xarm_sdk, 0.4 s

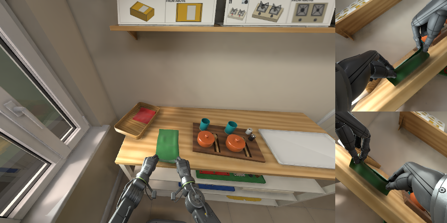R 413 -24 903, 66 24 -71, 69 17 70, 0, tips 11 34 106, 17 44 106, 4 44 107, -9 36 47, -18 35 43. L 414 85 902, 66 -25 -71, -69 18 -70, 0, tips 12 -35 106, 16 -45 106, 7 -46 106, -8 -35 47, -18 -35 43. Base. Head 4 42. Camera 133 7 1529, 74 5 -67, 7 -100 0
right.set_servo_cartesian([413.0, -24.2, 902.7, 135.4, -3.4, 106.9])
right.set_gripper_position(0)
right.move_thumb(10.8, 34.4, 105.7)
right.move_index(17.4, 44.2, 106.1)
right.move_middle(4.2, 44.0, 107.0)
right.move_ring(-8.9, 35.6, 47.2)
right.move_little(-18.2, 34.8, 42.6)
left.set_servo_cartesian([413.7, 84.8, 902.3, -135.2, -3.1, -107.5])
left.set_gripper_position(0)
left.move_thumb(11.6, -34.7, 105.8)
left.move_index(15.5, -44.8, 106.1)
left.move_middle(6.8, -45.9, 106.0)
left.move_ring(-8.4, -35.3, 47.0)
left.move_little(-18.0, -34.6, 43.0)
base.move(0.0, 0.0, 0.0)
head.move(4.0, 41.9)

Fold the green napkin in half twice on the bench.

right.set_servo_cartesian([453.2, -24.1, 935.2, 147.7, -7.0, 106.2])
right.move_thumb(14.7, 57.1, 97.2)
right.move_index(16.2, 30.0, 100.8)
right.move_middle(4.2, 31.1, 100.0)
right.move_ring(-9.1, 35.8, 47.1)
right.move_little(-17.8, 34.8, 42.5)
left.set_servo_cartesian([456.0, 85.0, 933.8, -147.9, -7.2, -106.3])
left.move_thumb(14.6, -57.5, 96.8)
left.move_index(16.1, -29.9, 100.0)
left.move_middle(4.7, -36.1, 101.5)
left.move_ring(-8.6, -35.7, 46.4)
left.move_little(-17.4, -33.8, 43.7)
base.move(-0.1, 0.0, 0.0)
